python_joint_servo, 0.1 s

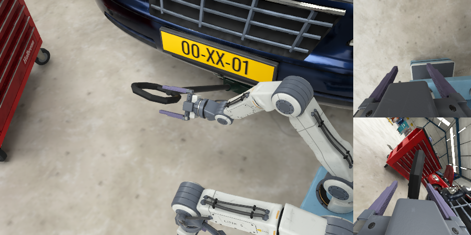R joints 3 34 108 -13 -44 -40, 938 -183 685, 98 10 -15, 18 -65 74, 80. L joints 10 -8 110 0 78 -10, 558 232 743, 0 0 -100, 0 -100 0, 80. Torso joints 280. Camera 328 534 1755, 38 -49 -78, -84 -54 -8
right.servo_j([0.056, 0.598, 1.890, -0.229, -0.773, -0.704])
right.gripper.move(0.080)
left.servo_j([0.167, -0.140, 1.914, 0.001, 1.369, -0.168])
left.gripper.move(0.080)
torso.move(0.280)

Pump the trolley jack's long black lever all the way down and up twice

right.servo_j([0.063, 0.568, 1.936, -0.238, -0.786, -0.696])
